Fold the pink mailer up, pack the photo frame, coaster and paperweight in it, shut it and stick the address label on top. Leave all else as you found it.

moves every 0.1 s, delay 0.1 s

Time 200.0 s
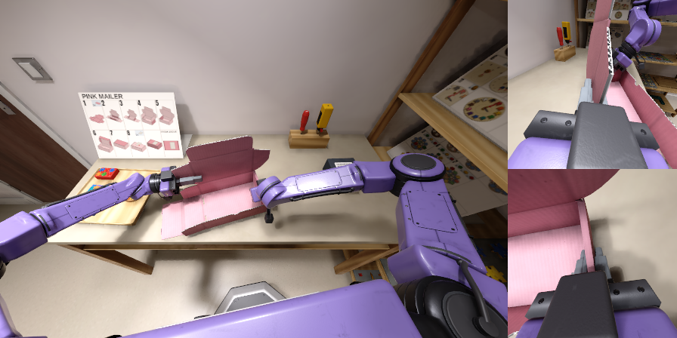C550 R505648343487585552595496530014e594578310 L454620340597504524522519404007e377579263

hold
hold
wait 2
R500500501500500500500
hold
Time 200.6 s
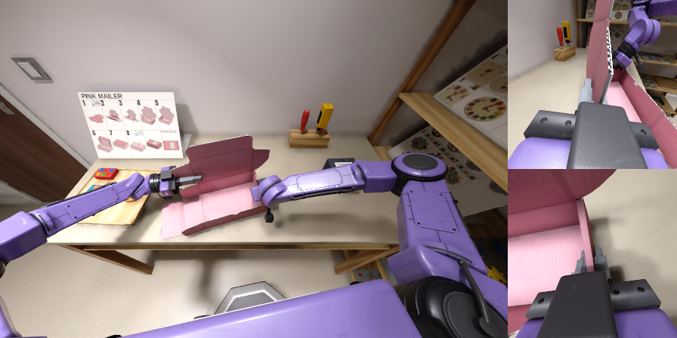C550 R505648343486585550595498530013e595578309 L454620340597504524522519404007e377579262

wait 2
R500501500
R501506501503500498500
R503512502504501496505
R503513502505501496500
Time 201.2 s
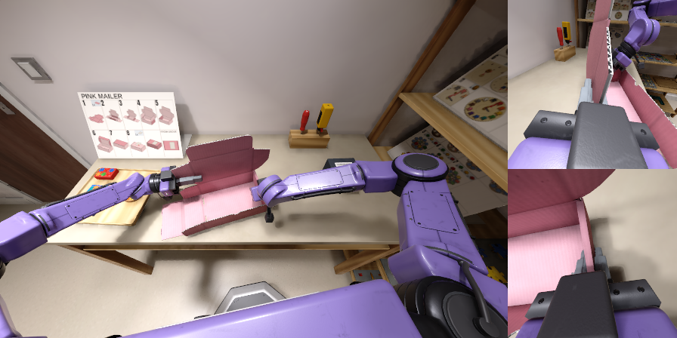C550 R505648343486585550595498530013e595578310 L454620340597504524522519404007e377579262

R500500501500500500500 L500501501
hold
hold
hold
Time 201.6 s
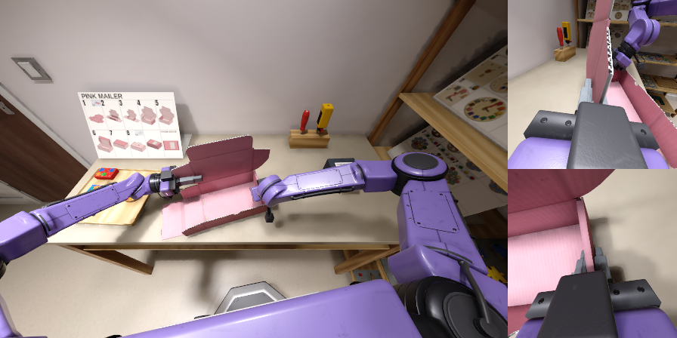C550 R505648342486586549595498531013e595577309 L454620340597504523522518404007e377579262

hold
hold
R500501500501500500508
R500503500
R500506500
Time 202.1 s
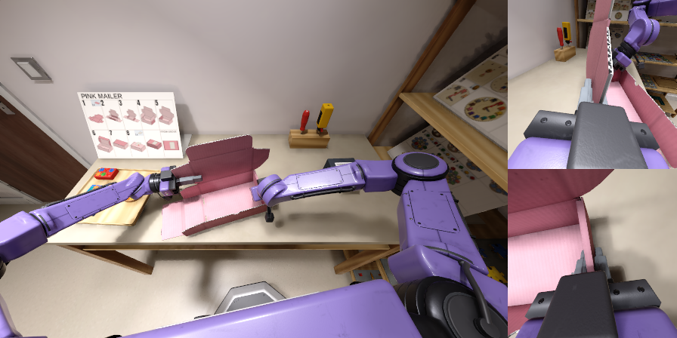C550 R505648342486586549595498531014e595577309 L454620340597504523522519404007e377579262

R499509500 L500501500500500500500
R500511500
R500512500
R500512501
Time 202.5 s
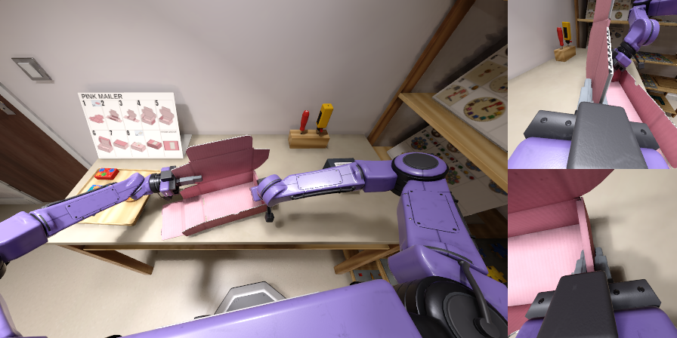C550 R505649343486586549595498531014e595577310 L454620340597504524523519404007e377579262

R500513501
hold
R500513501
hold
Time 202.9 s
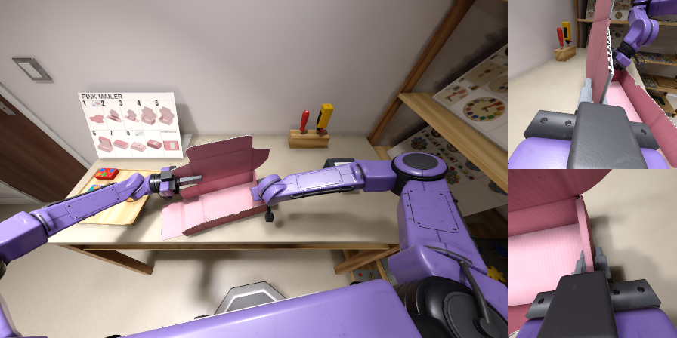C550 R505649343486586548595499531014e595577310 L454620340597504524523519404007e377579262

hold
hold
R500513502
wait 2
R500513502503501500490 L499501502500500500514
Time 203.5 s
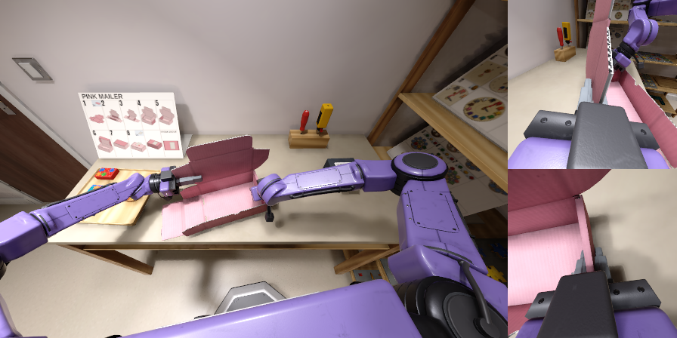C550 R505649343486587548595498531014e595577310 L454620340597504524523519404007e377579263

L497501501500500500525
L494502501
L490502501
L480501499
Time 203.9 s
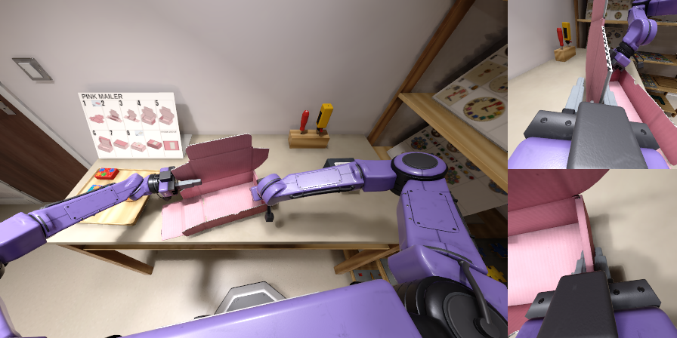C550 R505649343486587548595499531013e594577310 L452620339597504524523519404032e376579262

L470499496
L460498492
L454499490499500500503
L457501492498500501500
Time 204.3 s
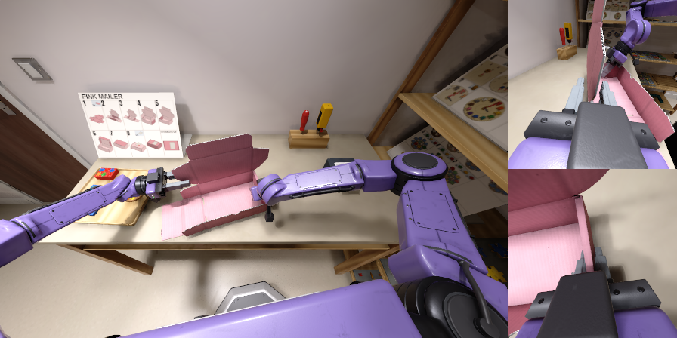C550 R505649343486587548595499531013e594577310 L439620336597504524523519405035e373578256

L464503495496499502489
L475506501492498506500
L481509505487496510493
L486513507484494512500
